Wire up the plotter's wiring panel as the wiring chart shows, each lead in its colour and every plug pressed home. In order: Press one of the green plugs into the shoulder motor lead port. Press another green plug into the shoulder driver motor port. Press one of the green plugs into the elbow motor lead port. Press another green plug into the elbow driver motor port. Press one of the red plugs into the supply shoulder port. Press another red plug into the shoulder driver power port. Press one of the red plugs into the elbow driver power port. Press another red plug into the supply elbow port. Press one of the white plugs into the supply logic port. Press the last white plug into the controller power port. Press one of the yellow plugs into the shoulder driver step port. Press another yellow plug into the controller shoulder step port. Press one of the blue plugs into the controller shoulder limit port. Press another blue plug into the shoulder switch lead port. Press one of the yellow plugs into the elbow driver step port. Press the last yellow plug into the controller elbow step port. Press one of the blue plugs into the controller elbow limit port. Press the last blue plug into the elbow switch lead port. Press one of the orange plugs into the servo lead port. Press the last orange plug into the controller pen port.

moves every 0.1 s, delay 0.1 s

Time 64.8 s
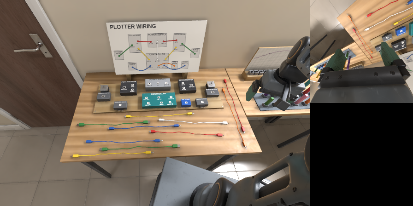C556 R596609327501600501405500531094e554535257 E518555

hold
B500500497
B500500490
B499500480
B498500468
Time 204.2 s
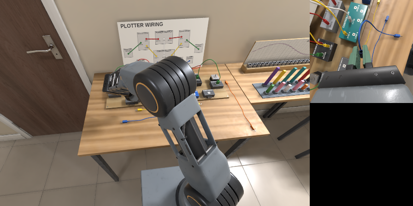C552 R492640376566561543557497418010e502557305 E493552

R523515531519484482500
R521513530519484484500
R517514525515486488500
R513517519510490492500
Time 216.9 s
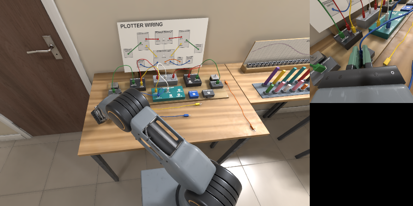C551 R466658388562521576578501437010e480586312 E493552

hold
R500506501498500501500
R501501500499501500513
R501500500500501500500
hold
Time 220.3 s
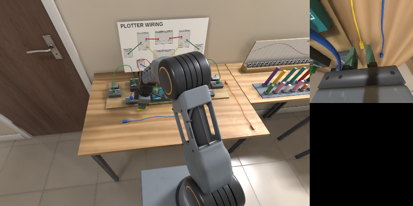C552 R481663375479598498509500400023e515559316 E493552

R500513500
R500517500
R500516500
R500513500
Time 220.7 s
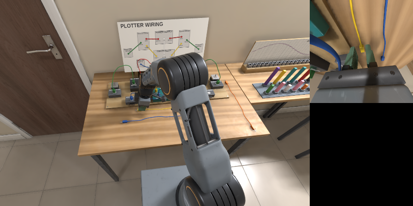C552 R481668375479598498509500400021e514562319 E493552

R500508501
R500504500
hold
hold
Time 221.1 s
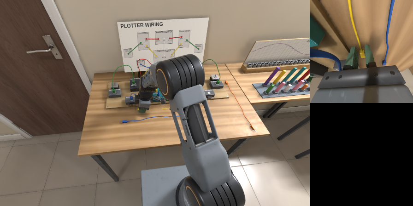C552 R481672375479598498509500400020e514563320 E493552

R500500500500500500479
hold
hold
hold
hold
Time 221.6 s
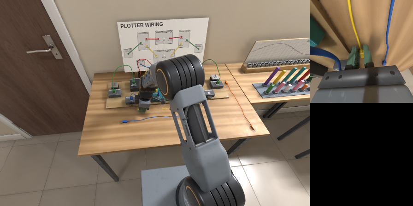C552 R481671375479598498509500400011e514563320 E493552

hold
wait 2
R501493500
R502486499500501500500
R505480496498508501500
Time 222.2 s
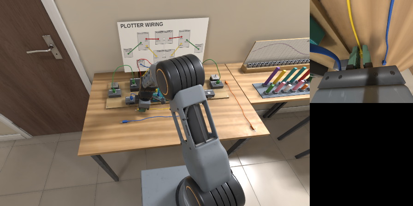C552 R481670375479598499509500400010e515561318 E493552

R508478493495516503500
R511478491492522504500
R513480490490526505500
R515483489489528505500
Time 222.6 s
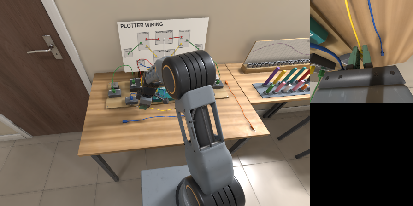C552 R485661372474596497484492402010e519555313 E493552

R516485487489528505500
R517486486489527505500
R518487487489527506500
R521488490489527506500
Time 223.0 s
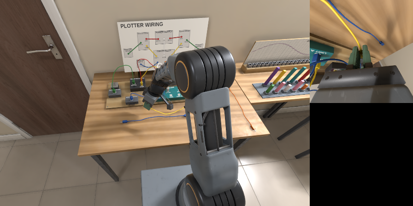C552 R492654366464593494447474419011e526549308 E493552

R523489492488527506500
R525490496487527506500
R527492500487527507500
R530492504487527507500
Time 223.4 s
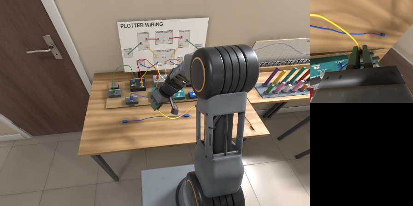C552 R502649364453588495424456452011e533547305 E493552

R533493507488526507500
R535493511487526508500
R538494514487526508500
R540494518486525508500
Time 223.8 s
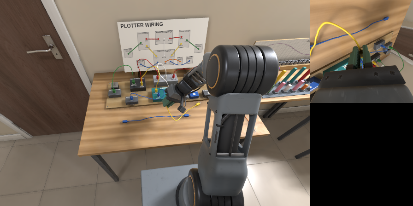C552 R519646368440580501420440499011e541548306 E493552

R543495521486525509500
R546496525486525510500
R548496528486524511500
R549496530486524511500
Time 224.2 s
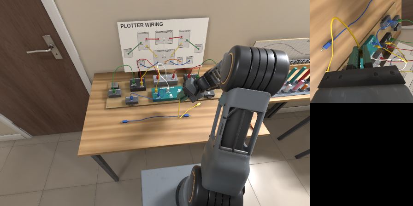C552 R536644376432573507433434534011e552553312 E493552

R549497532486524511500
R545498532486524512500
R540498531486523513500
R534498530486523514500
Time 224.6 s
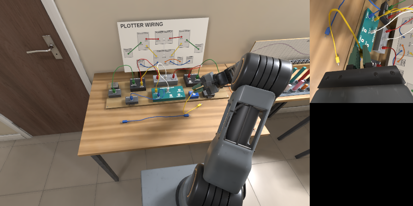C552 R558643391423561520468437570011e564564319 E493552

R529498529486523515500
R523499529486522516500
R516500528487521516500
R507501527487521517500
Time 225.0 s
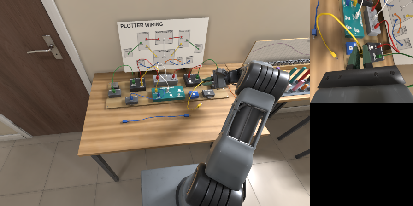C552 R568642403419548534507450587011e571575323 E493552

R500502526487521518500
R490503525487520519500
R482503524487519520500
R477505522488518520500
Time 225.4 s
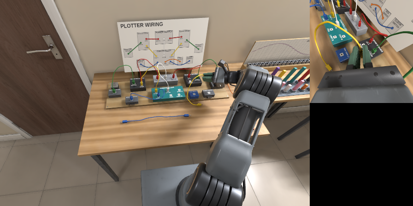C552 R567643412419535548539471587011e571580327 E493552

R476507521489517519500
R477511518492513515500
R481514515495508510500
R487513510498504505500
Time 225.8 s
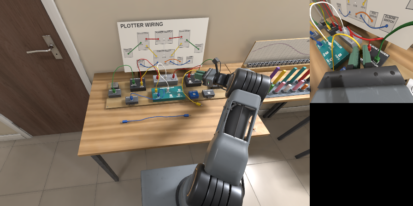C552 R558647420424522561561496579011e567584331 E493552

R493511505
R497506501
R499503500500500500500
hold
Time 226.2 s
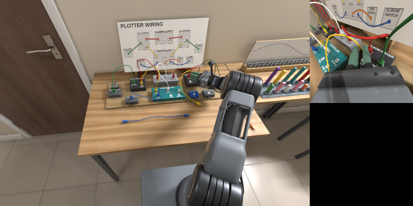C552 R555650423424521562563498578011e566586332 E493552

hold
hold
hold
hold
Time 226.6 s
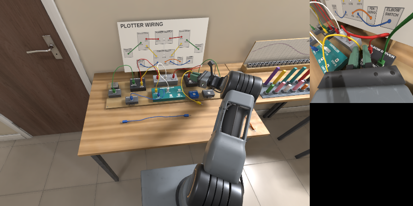C552 R555650423424521562563498578011e566586332 E493552

R500501500
R500503500
R500504500
R500505500
R500505500
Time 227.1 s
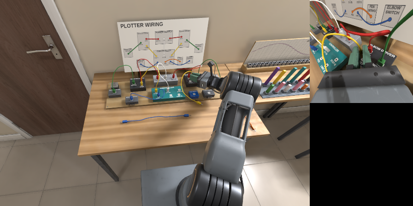C552 R555652422424521562563498578011e566587332 E493552

R500505500
R500506500
R500508500
R500508501
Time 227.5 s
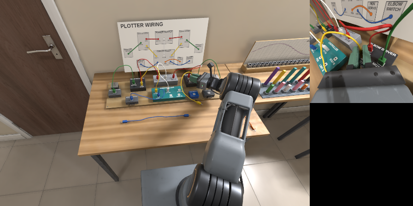C552 R555654422424520562563499578010e567589333 E493552

R500508501
R500509501499500499500
R500510501
R500512501498501498500
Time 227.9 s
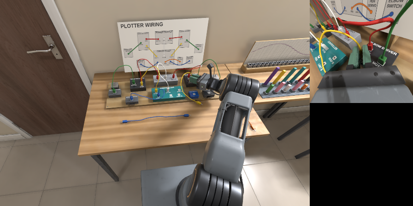C552 R555655423424520562563499578010e567590334 E493552

R500513501
R500511501
R500511501498500498500
hold
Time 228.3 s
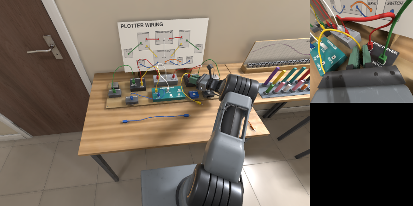C551 R555656423424520562563498578010e567590334 E493552

hold
R500506501499501499500
R501501501500501500513
R501500501
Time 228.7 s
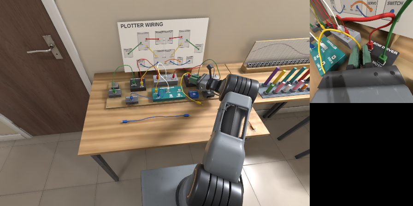C552 R555656422424520562563499578010e567590333 E493552

hold
hold
hold
R500500500
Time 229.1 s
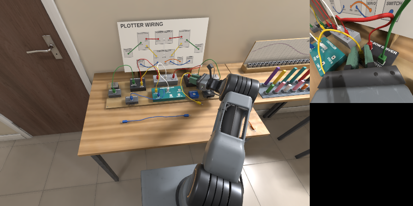C552 R555656423424520562563499578023e567590333 E493552

R501500499
R505498496
R511495491
R520487484
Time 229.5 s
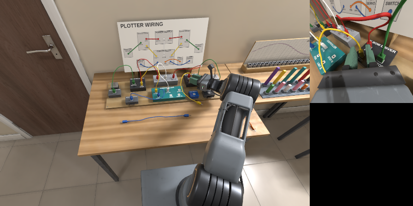C552 R558655421425520562563498577023e568588332 E493552

R526479478499499499500
R523473475494495496500
R514472474487491492500
R505483474479488485500
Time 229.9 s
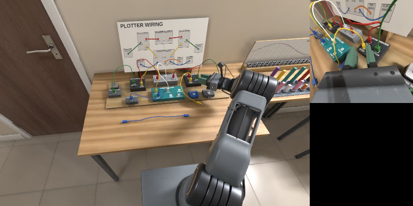C552 R567644409422534552557504582023e571577325 E493552

R499497474473486479500
R496505474472486473500
R496508473475487469500
R496511472479489465500
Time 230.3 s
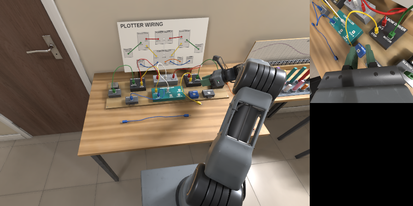C552 R566645399434572522546516587023e565568322 E493552

R496514473482491463500
R497516476488493462500
R499518480494493463500
R500521485499493469500
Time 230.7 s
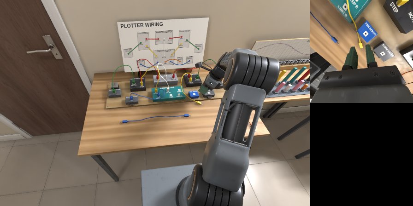C552 R565653388485599501543506590023e553560319 E493552

R499524490501495477500
R499521495501497488500
R499515498500499496500
R500508499
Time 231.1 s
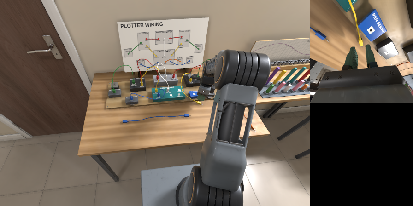C552 R564660386500600501540499592023e549559320 E493552

hold
hold
hold
R500502500500500500483
R500505500
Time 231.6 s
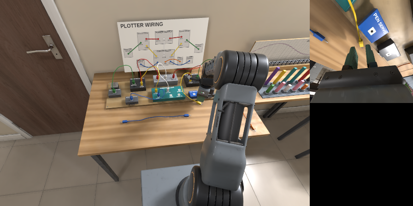C552 R564662386500600501540499592022e549560320 E493552

R500510500
R500513500
R500514500
R500512500
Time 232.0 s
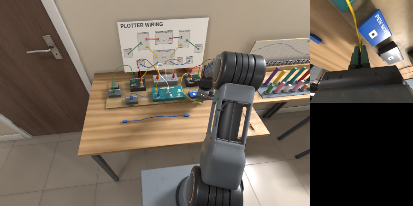C552 R564666386500600501540499592003e549562322 E493552

R500510500
R500508500
R500505500
R500503500
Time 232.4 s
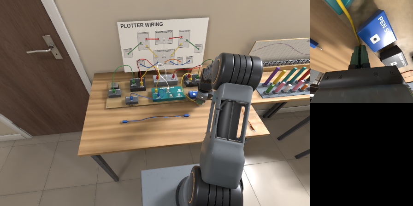C552 R564670386500600501540499592003e550564324 E493552

hold
hold
R500502498
R498502495
R497502493
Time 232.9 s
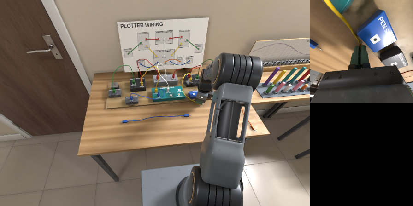C552 R564670386500600502540498592004e550563323 E493552

R496502491500500500497
R496502490
R496502490
R496502491499500500507
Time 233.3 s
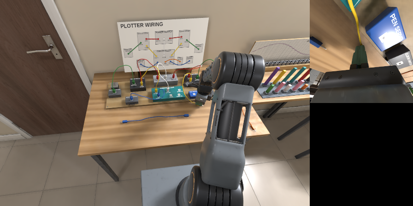C552 R562670382501600502540498592000e549561321 E493552

R496502492
R496502492
R497502493
R499501496
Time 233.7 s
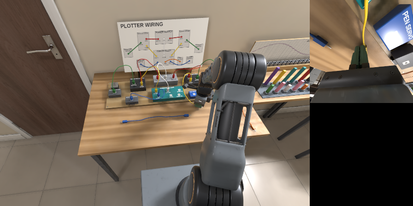C552 R561670379501600502540498592004e548560320 E493552

R500498499500500500520
R500491499
R500484500
R500482500
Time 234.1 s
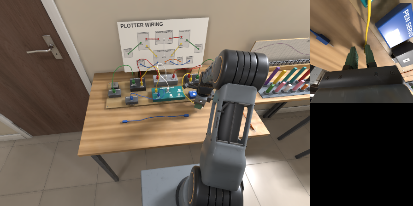C552 R561666379501600502540498592024e548557318 E493552

R500485500
R500492500
hold
hold
